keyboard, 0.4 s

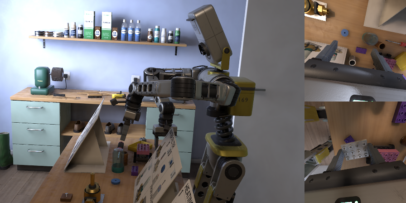R 90 613 1572, -1 100 0, -97 -1 -26, 63. L -98 493 1417, -24 97 0, -1 0 100, 90. Base. Camera 706, 1 23 97, 100 -6 0

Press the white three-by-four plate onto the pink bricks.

R> a46 r31 w46 e9 x10
